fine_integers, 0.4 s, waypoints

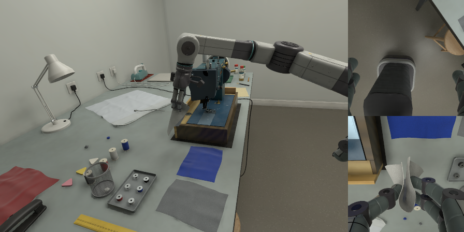R 574 -718 985, 17 -16 -97, 68 74 0, 4, tips 0 -11 145, 12 11 146, -12 10 147. L 556 -96 1106, 0 0 -100, 0 -100 0, 126, tips 0 75 145, 12 -74 147, -12 -74 147. Camera 839 -58 1290, -31 -84 -44, -92 39 -11
57370,-71779,98475,10586,27199,-1312,442,0,-1138,14485,1152,1069,14648,-1152,958,14686,55610,-9609,110644,-31399,-7,31,12610,0,7512,14546,1152,-7404,14655,-1151,-7404,14655

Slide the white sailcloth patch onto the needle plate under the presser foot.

49368,-75596,100874,10692,26318,-1822,392,0,-1118,14472,1151,1050,14598,-1151,927,14681,55699,-9614,110591,-31387,-3,39,12610,0,7512,14546,1151,-7404,14655,-1151,-7404,14655
